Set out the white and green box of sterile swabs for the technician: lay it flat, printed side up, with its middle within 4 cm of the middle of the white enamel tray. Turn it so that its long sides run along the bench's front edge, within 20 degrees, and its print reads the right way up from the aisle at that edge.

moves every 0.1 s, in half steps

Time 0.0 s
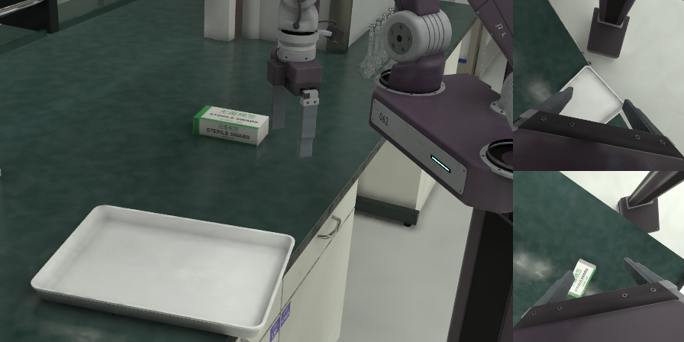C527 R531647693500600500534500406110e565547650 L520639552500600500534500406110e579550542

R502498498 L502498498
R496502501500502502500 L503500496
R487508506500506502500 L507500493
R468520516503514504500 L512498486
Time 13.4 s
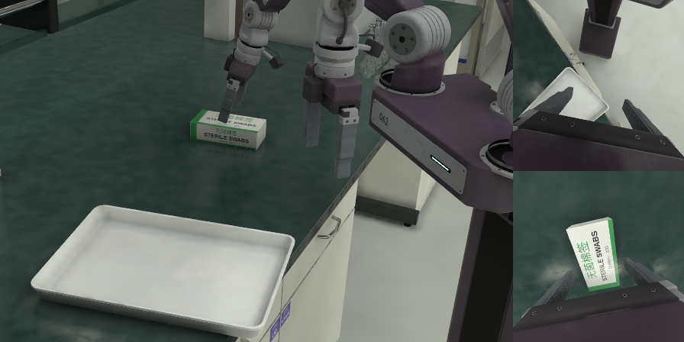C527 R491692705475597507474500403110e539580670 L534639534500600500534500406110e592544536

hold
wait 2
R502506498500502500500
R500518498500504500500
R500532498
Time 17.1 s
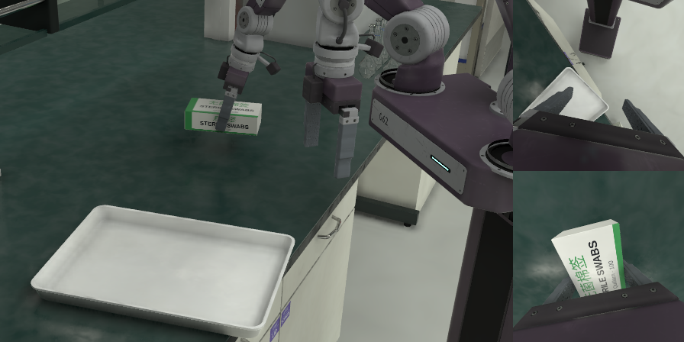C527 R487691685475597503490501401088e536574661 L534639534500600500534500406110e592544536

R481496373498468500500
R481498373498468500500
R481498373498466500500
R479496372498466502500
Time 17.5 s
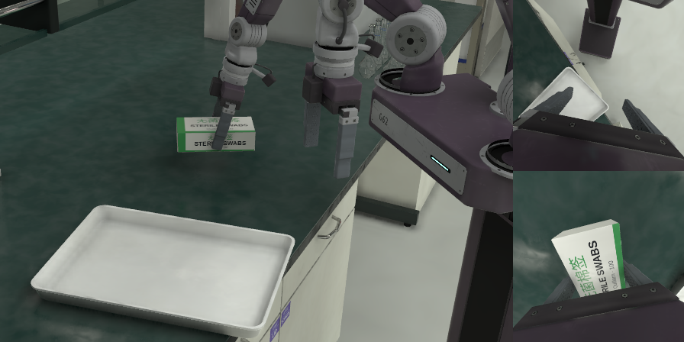C527 R483691658475597497514501401088e531571649 L534639534500600500534500406110e592544536

R479496372498466502500
R479496372498466500500
R479494374498466500500
R477494374498466500500
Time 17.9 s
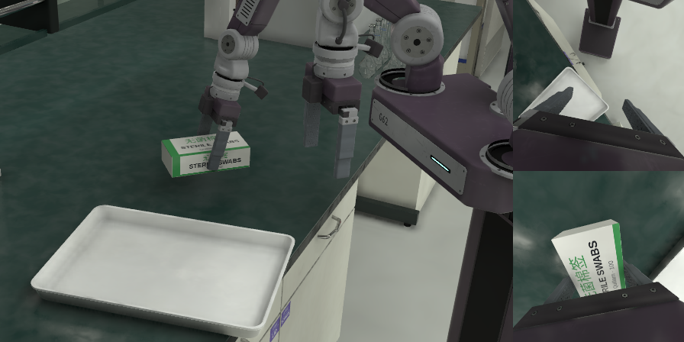C527 R478691631476597491538501408088e528570634 L534639534500600500534500406110e591544536

R479496372498466500500
R479496372498468500500
R479496372498468500500
R479494372498466500500
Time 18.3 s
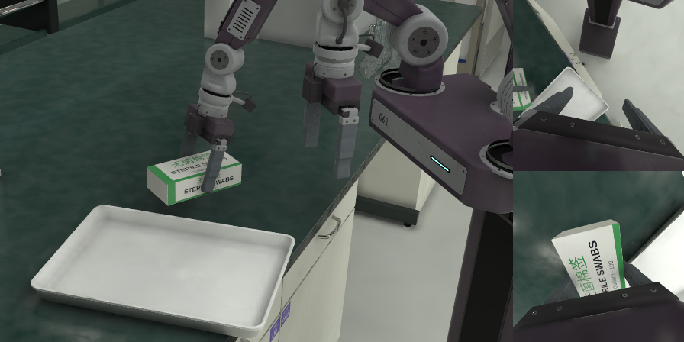C527 R474691604479597486559501419088e525572619 L534639534500600500534500406110e592544536

R479494372498466500500
R479496374496466501500
R479496374496466501500
R479496374498468502500
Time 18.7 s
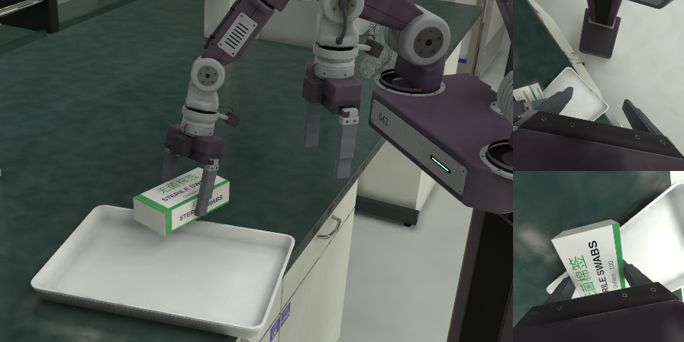C527 R470690577484597481577500437088e524578606 L534639534500600500534500406110e592544536

R481502373498468502500
R482510375498468500500
R483528389498470500500
R484548411496476503500
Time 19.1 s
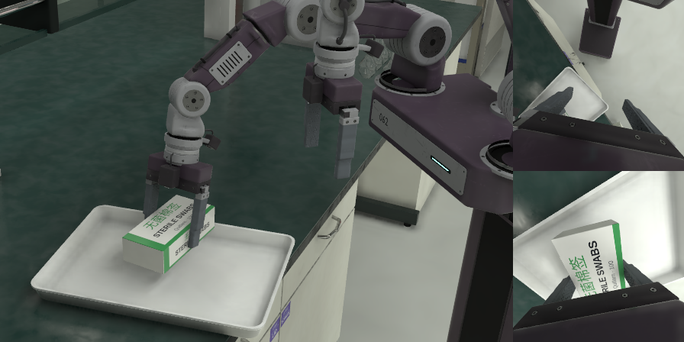C527 R467695552489597478590500456088e523593593 L534639534500600500534500406110e592544536

R491556447496486503500
R497552478
R500538498
R500526502
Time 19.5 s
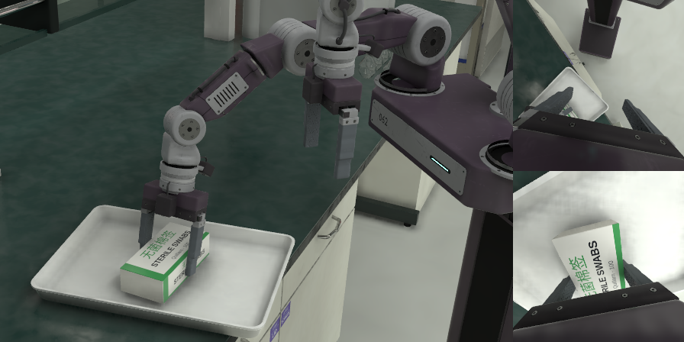C527 R466705547489597476591500459088e523608590 L534639534500600500534500406110e592544536

R500512502
hold
hold
R502500502500500500522
hold
